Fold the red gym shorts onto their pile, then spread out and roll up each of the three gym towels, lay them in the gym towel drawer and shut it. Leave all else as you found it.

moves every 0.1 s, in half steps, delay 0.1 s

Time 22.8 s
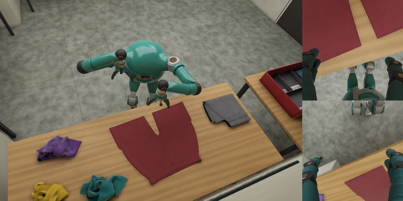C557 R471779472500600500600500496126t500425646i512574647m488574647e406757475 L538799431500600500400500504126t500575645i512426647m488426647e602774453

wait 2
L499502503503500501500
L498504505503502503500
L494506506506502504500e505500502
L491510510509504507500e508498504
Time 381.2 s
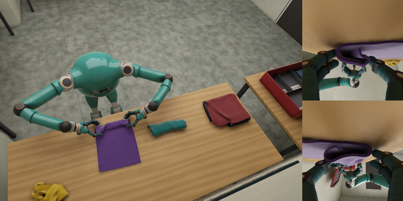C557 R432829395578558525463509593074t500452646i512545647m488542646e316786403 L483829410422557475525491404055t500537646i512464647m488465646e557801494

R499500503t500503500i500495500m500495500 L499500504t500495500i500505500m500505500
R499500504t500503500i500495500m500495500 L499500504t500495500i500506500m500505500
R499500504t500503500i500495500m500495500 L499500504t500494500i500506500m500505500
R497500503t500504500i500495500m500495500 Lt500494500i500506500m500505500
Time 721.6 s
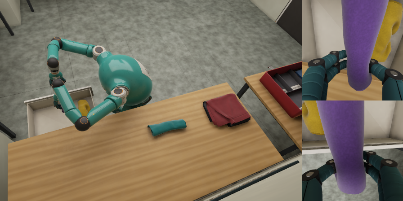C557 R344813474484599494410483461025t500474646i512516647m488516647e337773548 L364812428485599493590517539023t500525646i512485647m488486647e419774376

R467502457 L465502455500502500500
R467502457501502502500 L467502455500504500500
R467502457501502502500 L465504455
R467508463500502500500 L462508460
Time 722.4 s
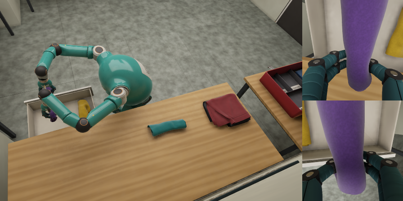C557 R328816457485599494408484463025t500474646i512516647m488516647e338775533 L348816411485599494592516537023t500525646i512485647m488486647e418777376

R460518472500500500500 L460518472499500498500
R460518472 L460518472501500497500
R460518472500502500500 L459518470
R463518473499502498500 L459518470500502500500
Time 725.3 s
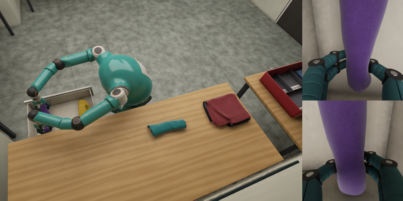C557 R311858446498600500407498464025t500474646i512516647m488516647e341797515 L330857399499600499593502536023t500525646i512485646m488486647e404797388

R515530505501500496500e498510507 L515532505501500497500
R515530505 L514528503502500495500e504510499
R508518504501500497500 L510518503e500502500
R503506501
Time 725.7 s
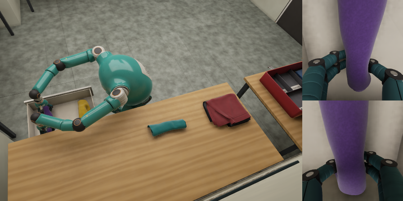C557 R314865447500600500407500464025t500474646i512516647m488516647e341800516 L333864400502600500593498536023t500525646i512485646m488486647e405801387

hold
hold
L500500500
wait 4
R500502500 L501502502
R501506502 L501506502
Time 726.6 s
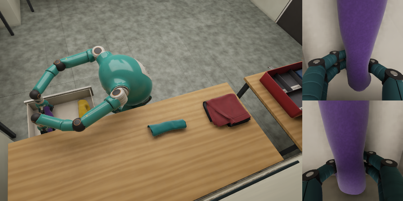C557 R315865447501600500407501464025t500474646i512516647m488516647e341801516 L333864400502600501593498536023t500525646i512485646m488486647e405801387

R503508501 L501508502500502500500
R503508501 L501508502
R503508501 L503508501
R502508499 L503510501
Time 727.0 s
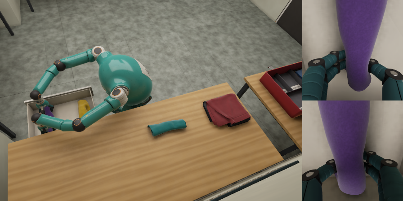C557 R315867447501600500407501464025t500474646i512516647m488516647e341801516 L333866401502600501593498536023t500525646i512485647m488486647e405801387

R500506500
R500506500502498499500
hold
Rm500498499
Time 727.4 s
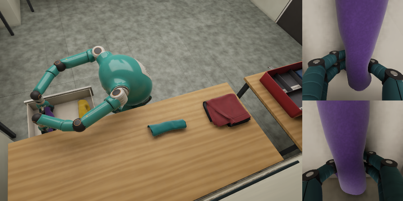C557 R315868447501600501407501463025t500474645i512516647m488516647e342802516 L334867401502600501593498536023t500525646i512485647m488486647e406802387

hold
Rt500496501i500507501m500506501 Lt500505500i500494501m500493501
Rt500478503i500528503m500528503 Lt500520502i500475503m500474503
Rt500467501i500544501m500544501 Lt500533500i500460501m500461501
Rt500465499i500540499m500542499 Lt500532499i500462499m500465500
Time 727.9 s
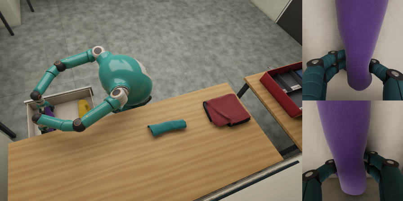C557 R315868447501600501407502463038t500468647i512523648m488523648e342802515 L334867401502600501593498536035t500531647i512478648m488479648e406802387

Rt500477497i500527496 L498500501499500503500t500520498m500474497
Rm500513497 Lt500508498
L500500500500500500500
hold
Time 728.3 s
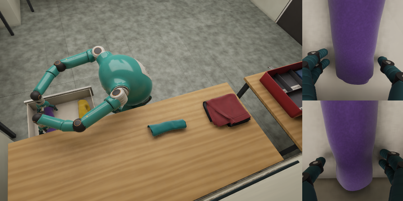C557 R315868447501600501407502463111t500435646i512563647m488563648e342802515 L334867401501600500593499536101t500561646i512442647m488443648e406802387

hold
hold
hold
hold
Rt500501500
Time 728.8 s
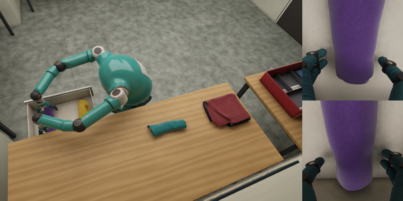C557 R315868447501600501407502463114t500434645i512565646m488565647e342802515 L334867401501600500593499536103t500561645i512441647m488440647e406802387

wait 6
R500480500 L500480500
R501462502498502501500 L502462499
R501454502 L502452499501500502500
R500454500499500503500 L502456499
R499454498 L499456498499500503500
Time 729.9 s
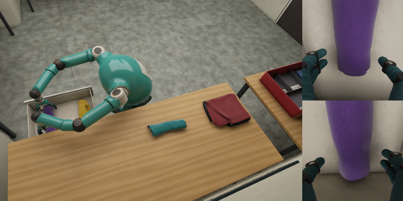C557 R315862447501600500407501464114t500434645i512565646m488565647e341799517 L334860401501600500593499536103t500561645i512441647m488440647e406799386

R499456503 L500458500
R501460502499500503500 L500458500499500503500
R503464501 L503460501499500503500
R503464501499500504500 L503464501499500503500
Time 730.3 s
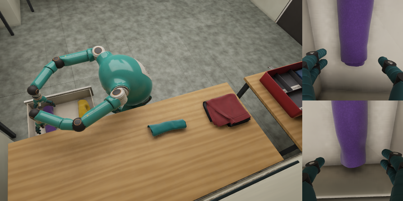C557 R315852447499600499407499464114t500434645i512565646m488565647e340794518 L334851401499600500593501535103t500561645i512441647m488440647e407795384

R501462502499500504500 L501466504499500504500e506476494
R501464504498500505500 L503464503498500505500
R503466503 L503464501
R503464501499500503500 L501464502499500503500
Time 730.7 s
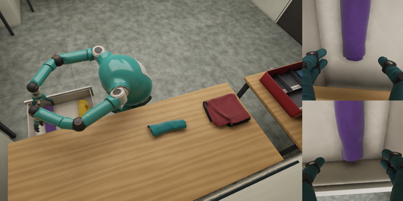C557 R315844448496600498407495464114t500434645i512565646m488565647e339790520 L334843401496600498593504535103t500561645i512441647m488440647e409790383

R503462501499500504500 L501464502499500504500
R503464501498500505500e498476505 L503464501498500505500
R503466501e499474504 L503466501
R501478502499500503500 L503478501499500503500
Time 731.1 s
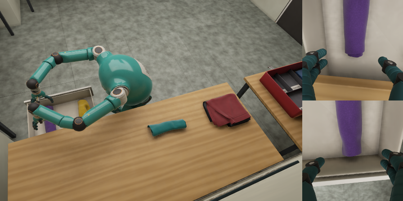C557 R316836448492600497407492464114t500434645i512565646m488565647e339786521 L335835401493600497593508535103t500561645i512441647m488440647e410787382

hold
R500502500
hold
R504498501t500496500i500504500m500504500 L503498501t500503500i500497500m500497500
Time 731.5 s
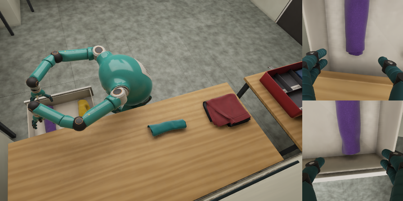C557 R316833448491600497407491464114t500434645i512565646m488565647e339784522 L335832402492600497593509535103t500561645i512441647m488440647e410785382

R519484506499500503500 L522484507499498503500t500508500i500491500m500492500
R537468508498498505500 L541468513498496505500
R546460511498496505500 L552462515498496505500
R546460511498496505500 L554462514498496505500
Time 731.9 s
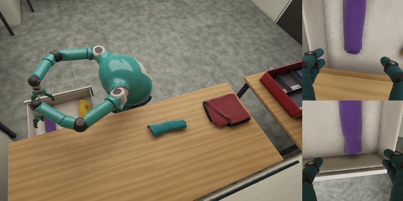C557 R320830449489599496408488463121t500430645i512569646m488569646e338782524 L339829403490599495592511537117t500567645i512433647m488434647e414784379

R545462512499496504500 L552462513499496504500
R545462512499496504500 L550462516499496504500e535476479
R546462511498496505500 L550462516498496505500
R545460512498496505500 L552460515498496505500
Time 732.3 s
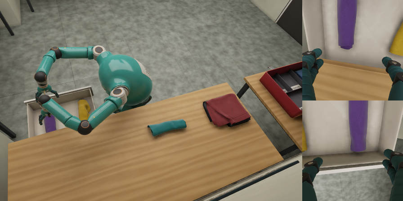C557 R330821451485599494410484461122t500430645i512569646m488569646e338778528 L351821406486599494591516539120t500569645i512432647m488432647e422780373

R545460512498496505500 L550462514498496505500
R542464510498496505500 L547466513497496503500
R526478508 L529478509
L510492505
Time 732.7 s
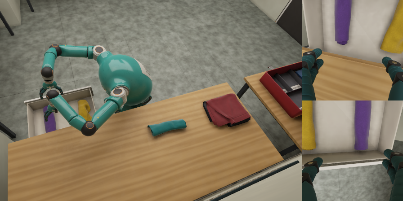C557 R340813454481598491412479458122t500430645i512569646m488569646e338774530 L361813409481598491589521541120t500569645i512432647m488432647e429776370

L500500500502500499500
hold
hold
B499501504
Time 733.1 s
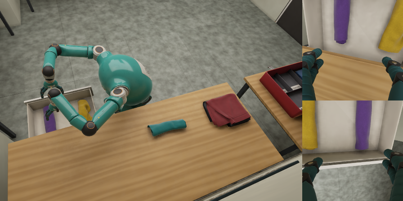C557 R341812454481598491412479458122t500430645i512569646m488569646e339773530 L363812409481598491588521542120t500569645i512432647m488432647e430775369

R500500500 B498501510
B496502518
B495503525
B493504532
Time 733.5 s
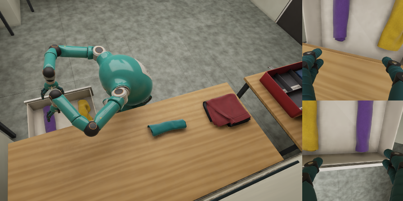C557 R343812451481598491413479456122t500430645i512569646m488569646e339773527 L366812407482598490587521544120t500569645i512432647m488432647e434775368

B492505539
B491505545
B490506551
B488506557
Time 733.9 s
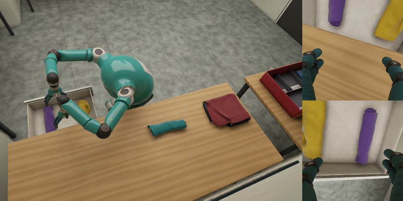C557 R354812437482598489419479446122t500430645i512569646m488569646e341773512 L382812396483598489582521554120t500569645i512432647m488432647e454775365

B487507563
B486508567
B485508570
B484508574
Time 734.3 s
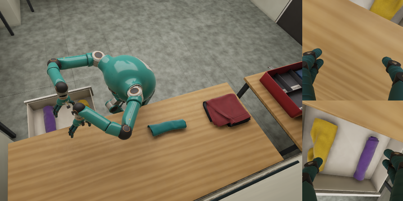C557 R375812417485598486430479432122t500430645i512569646m488569646e348773488 L410812382485598486570521568120t500569645i512432647m488432647e486775366

L501500502 B484508578
B483509581
B483509582
B483509583
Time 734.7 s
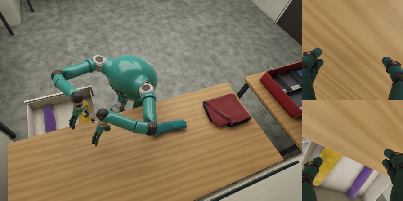C557 R405812398489598483448479417122t500430645i512569646m488569646e363773461 L448812372489598483552521583120t500569645i512432647m488432647e526775374

B482509584
B482509583
B483509583
B483509582
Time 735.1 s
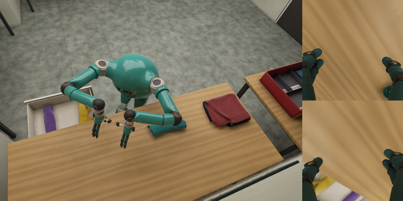C557 R443812387493598480470479407122t500430645i512569646m488569646e386773437 L491812373494598480530521593120t500569645i512432647m488432647e566775394

B483509580
B484509576
B485508574
B486508570
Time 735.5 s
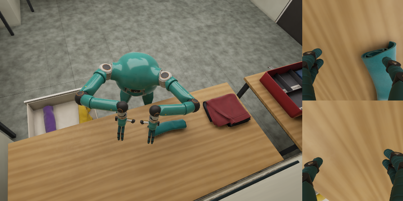C557 R480812385498598479494479402122t500430645i512569646m488569646e413773420 L530812383499598479506521598120t500569645i512432647m488432647e597775421

B487507565
B487507560
B488506555
B490506549
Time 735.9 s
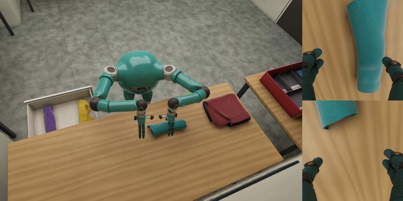C557 R510812390502598479513479403122t500430645i512569646m488569646e437773411 L560812398503598480487521597120t500569645i512432647m488432647e618775449

B492505543
B493504536
B494503529
B495503522
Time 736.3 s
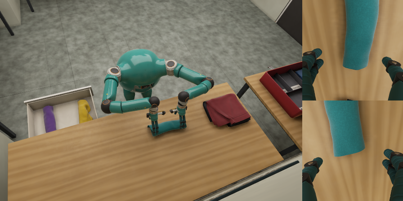C557 R530812397505598480526479406122t500430645i512569646m488569646e454773408 L578812411505598480474521594120t500569645i512432647m488432647e628775470

B497502515
B499501507
hold
hold
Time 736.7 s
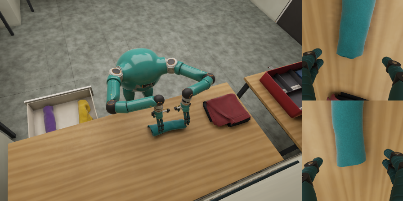C557 R537812400506598480531479407122t500430645i512569646m488569646e461773407 L584812416506598480469521593120t500569645i512432647m488432647e632775478

hold
hold
R494516494507502502500t500504500i500496500m500496500 L496514489507502502500t500494500i500504500m500505500
R488530485515506505500t500506501i500496501m500497501 L491528476515506505500
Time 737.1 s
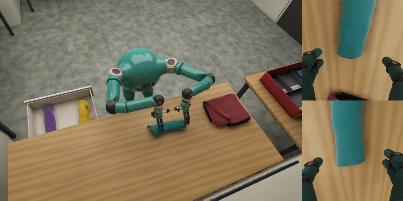C557 R536812400506598480531479407122t500430645i512569646m488569646e461773407 L583812416507598480469521593120t500569645i512432647m488432647e632775477

R485536482519506506500t500503500i500497500m500497500 L489536470519508506500i500504500
R486536486517504505500t500502501i500498501m500499501 L490534472517506505500t500498500i500504500m500503500
R492534490511504502500t500505501i500496501m500496501 L494532483511504502500t500501501i500501500m500501500
R497532497507502502500t500500501i500499500m500499500 L498532494507502502500t500497502i500503501m500504501
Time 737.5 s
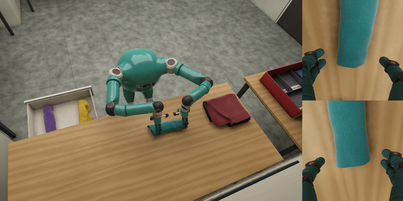C557 R533819397502600492528491404114t500434646i512565647m488566647e460778406 L581818411502600492473508596109t500563645i512437647m488437647e627779470

R500532500507500502500t500503501i500497501m500497501 L500532500505500502500t500501500i500499500m500501500
R500532500507500502500t500497499i500502499m500501499 L502532499505500502500t500497500i500503500m500503500
R499532498505500502500 L501532497505500502500t500500499i500501499m500499499
R499530498505500502500i500502499 L500530500504500501500t500498500i500501500m500501500
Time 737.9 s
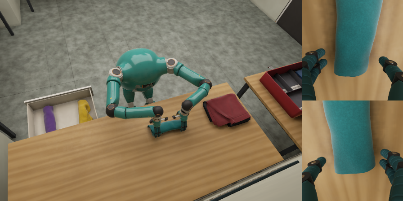C557 R533826397501600497527497404109t500437647i512563647m488563648e460782406 L581825410501600498474503597106t500562646i512438647m488440647e626782469

R500520500 L500518500t500501500i500499500m500499500
L500506500502500499500t500501500m500499500
hold
hold
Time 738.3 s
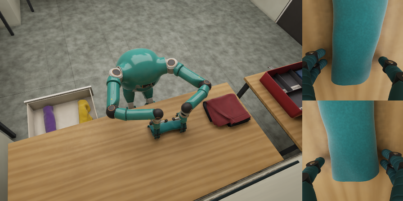C557 R533830396500600500527500404114t500434645i512565646m488565647e460785406 L581829410501600500474500597106t500562646i512439647m488440647e626784468

Rt500505500i500495500m500496500 Lt500496500i500503500m500503500
Rt500513500i500488500m500488500 Lt500488500i500511500m500511500
Ri500488500m500488500 Lm500511500
Rt500509500i500488500m500488500 Li500511500m500511500
Rt500505500i500488500m500488500 Lt500496500i500511500m500511500
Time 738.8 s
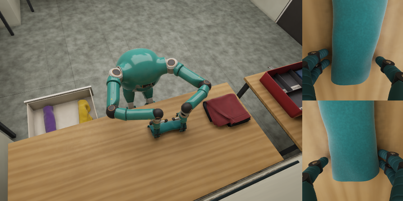C557 R533830397500600500527500404094t500444646i512556646m488556647e460785406 L581829410501600500474500597089t500553646i512446647m488447647e626784468

Ri500488500m500488500 Lt500497500i500511500m500511500
Rt500505500i500488500m500488500 Lt500495500i500511500m500512500
Rt500507500i500488500m500488500 Lt500493500i500511500m500512500
Rt500509500i500488500m500488500 Lt500491500i500512500m500512500
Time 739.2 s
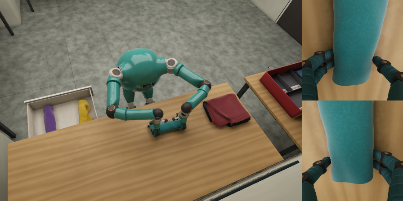C557 R533830397500600500527500404076t500449646i512542646m488543647e460785406 L581829410501600500474500597073t500549646i512458647m488459647e626784468

Rt500509500i500488500m500488500 Lt500491500i500512500m500512500
Rt500509500i500488500m500488500 Lt500490500i500513500m500513500
Rt500511500i500488500m500488500 Lt500489499i500511499m500506499
Rt500512500i500495500m500495500 Lt500488499i500506499m500506499
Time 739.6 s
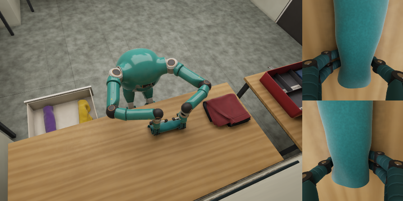C557 R533830397500600500527500404053t500459646i512529647m488529647e460785406 L581829410501600500474500597050t500539646i512472647m488473647e626784468

Rt500512500i500495500m500494500 Lt500487500i500504500m500504500
Rt500512500 Lt500499500i500502500m500501500
Rt500502499i500497499m500496499 Lt500497499i500506499m500505499
Rt500505498i500493498m500493498 Lt500493498i500510498m500509498
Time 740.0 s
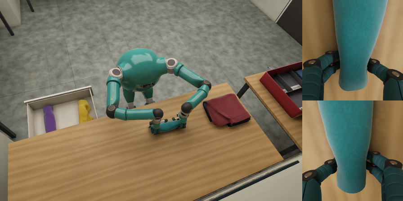C557 R533830397500600500527500404034t500471646i512523647m488523647e460785406 L581829410501600500474500597033t500528646i512478647m488478647e626784468

Rt500508497i500489497m500490497 Lt500490497i500510498m500510498
Ri500490498m500491498
Lt500493498i500506498m500505499
Rt500506499 Lm500505499
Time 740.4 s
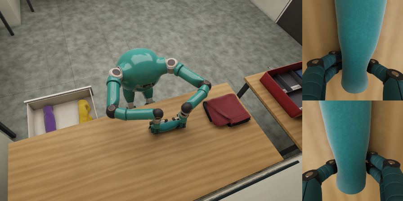C557 R533830397500600500527500404024t500475644i512517645m488516645e460785406 L581829410501600500474500597022t500524644i512484646m488484645e626784468

Ri500495499m500495499 Li500506498
Rt500506499
Ri500495499
Ri500495499m500495499 Li500505499
R500496500 L500496500498500501500t500496499i500504499m500503499
R500480500496500499500t500505499i500496499m500496499 L500480500496500499500t500497500
R500466500493500498500t500503499m500497499 L501466502494500500500m500502500
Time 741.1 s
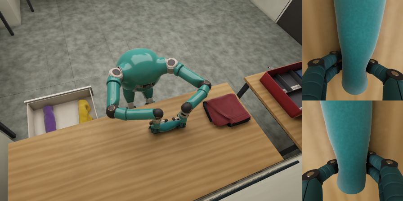C557 R533830397500600500527500404021t500476645i512515646m488514646e460785406 L581829410500600500474500597020t500523644i512485646m488485646e626784468

R498460501493500498500t500502500i500498500m500498500 L501460502493500498500t500498500i500503499
R497462503493500498500t500501500i500499500m500499500 L499462504493500498500t500498500i500503500m500501500
R493466509490502497500t500501500e486474503 L494466506490500497500t500499500i500502500e506476511
R488468515489504498500t500501500i500499500m500499500 L489470510489502498500m500501500
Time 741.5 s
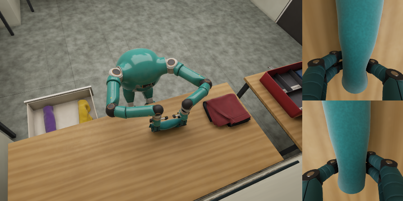C557 R533822397501600494527494404022t500476645i512515646m488515646e460780406 L581821410501600495474505596022t500524645i512485646m488485646e627781470

R486468516489502498500 L488468513489504498500t500499500
R486470516488502496500m500499500 L490470512489502498500i500502499m500501500
R486470516488502496500t500501500i500499500 L489470510488502496500t500499500
R490474514490502497500e485474505 L491474510490502497500
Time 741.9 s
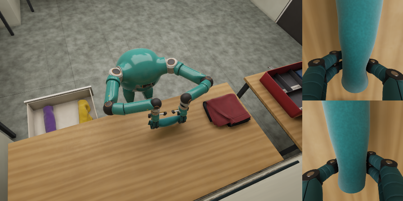C557 R530815400504599485525485404023t500475645i512516647m488516647e456776407 L579815413503599486476514596023t500524645i512484647m488484647e628777472

R494486506e491476505 L496486506t500499500
Rt500501500 L499496503498500501500i500502500m500501500
hold
Lt500499500
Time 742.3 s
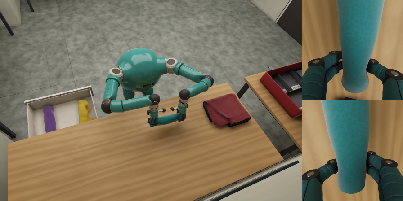C557 R529812401505598481524480405024t500475646i512516647m488516647e454772407 L577811414504598481477519595024t500525645i512484647m488484647e628775473

hold
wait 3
B501500498
B502499493
B503498485
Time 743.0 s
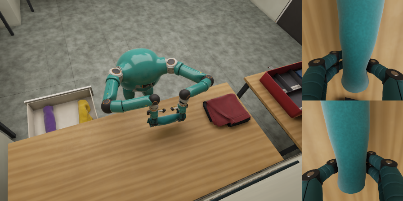C557 R528812401504598481523481405024t500474646i512516647m488516647e454772407 L577811414504598481477519595024t500525646i512484647m488483647e628775473

L499500498 B504497477
B505496470
R500500500 B507495464
B508494457
